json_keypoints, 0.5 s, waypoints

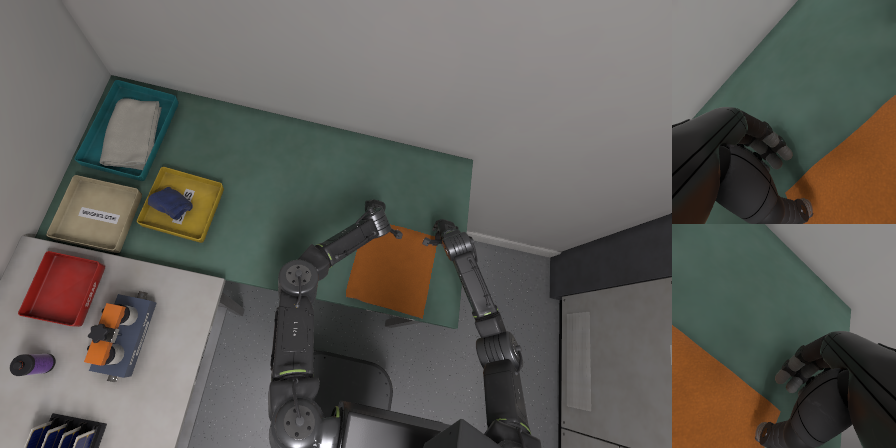R 651 -121 39, -9 1 -100, 99 -6 -9, 38, tips 12 14 105, 18 65 105, 3 65 105, -11 65 102, -23 67 92. L 660 89 37, -9 1 -100, -99 6 9, 38, tips 12 -14 104, 17 -65 105, 3 -64 105, -11 -66 103, -23 -67 92. Base. Camera 217 255 1213, 32 -4 -95, 21 -97 11
{"right": {"points": [661.0, -121.9, 158.7, 621.8, -119.4, 41.6, 679.4, -122.6, 36.6], "thumb": [12.3, 14.3, 104.5], "index": [17.8, 64.6, 105.2], "middle": [3.1, 65.0, 105.1], "ring": [-10.8, 65.1, 102.5], "little": [-23.4, 66.8, 92.1]}, "left": {"points": [670.2, 88.4, 157.0, 631.2, 90.9, 39.9, 688.7, 87.2, 34.9], "thumb": [12.4, -14.1, 104.3], "index": [17.5, -64.7, 105.2], "middle": [3.4, -64.5, 105.2], "ring": [-10.9, -65.6, 102.6], "little": [-23.2, -67.1, 91.9]}, "base": [0.0, 0.0, 0.000]}

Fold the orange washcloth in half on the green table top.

{"right": {"points": [664.4, -120.9, 135.2, 624.8, -119.3, 18.4, 682.0, -122.6, 13.1], "thumb": [12.4, 14.1, 104.5], "little": [-23.4, 67.0, 92.1]}, "left": {"points": [670.2, 89.0, 134.6, 631.0, 91.5, 17.6, 688.5, 87.8, 12.6], "thumb": [12.4, -13.9, 104.2], "index": [17.4, -64.4, 105.2], "middle": [3.4, -64.0, 105.3], "ring": [-10.9, -66.0, 102.5], "little": [-23.2, -67.5, 91.9]}}
